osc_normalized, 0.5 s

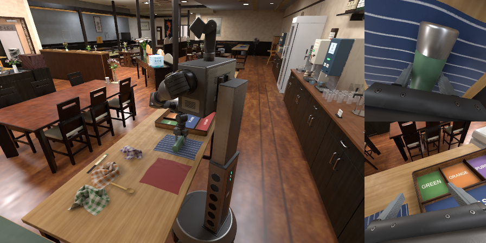R 462 -238 209, 79 9 -61, 15 -99 4, 110. L 285 -39 25, -5 16 -99, -96 -30 0, 57. Base. Camera -477 932 841, 54 -71 -45, -79 -61 0

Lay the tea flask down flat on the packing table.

[0.000, 0.000, 0.000, 0.000, 0.000, 0.000, -1.00, -0.005, 0.000, -0.011, 0.000, 0.000, 0.000, -0.32, 0.000, 0.000, 0.000]
